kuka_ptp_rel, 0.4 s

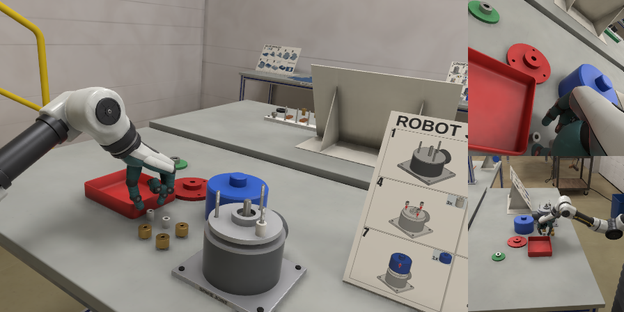R joints 22 24 99 14 -82 17, 538 -383 42, 0 0 -100, 97 -26 0, 16, tips 15 25 124, 15 69 126, 6 44 74, -10 40 66, -21 39 59. Torso joints 335. Base. Camera 79 -900 387, 77 54 -33, 60 -80 8

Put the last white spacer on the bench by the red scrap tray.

PTP_REL {A1 0.38, A2 0.45, A3 0.90, A4 0.45, A5 -1.23, A6 0.24}
GRIP(15.6)
